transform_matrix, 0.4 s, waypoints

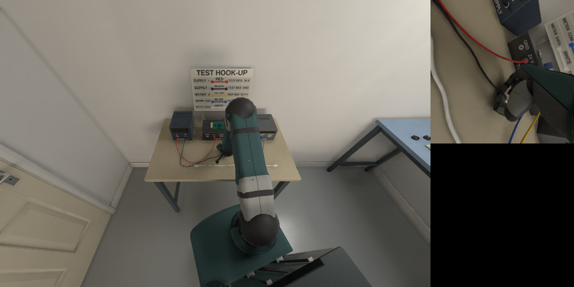R 572 -117 -1, 4 -28 -96, 99 14 0, 1, tips 17 34 106, 19 56 107, 7 44 72. Base. Head -20 50. Camera 13 147 840, 61 -22 -76, -34 -94 0
matrix: -0.131 0.991 0.039 0.572 0.950 0.137 -0.281 -0.117 -0.283 0.000 -0.959 -0.001; gripper: 0.001; thumb: 0.017 0.034 0.106; index: 0.019 0.056 0.107; middle: 0.007 0.044 0.072
base: 0.000 0.000 0.000
head: -0.348 0.866

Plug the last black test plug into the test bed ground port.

matrix: -0.131 0.991 0.039 0.572 0.950 0.137 -0.281 -0.117 -0.284 0.000 -0.959 -0.001; gripper: 0.000; thumb: 0.019 0.050 0.098; index: 0.022 0.041 0.099; middle: 0.007 0.044 0.068
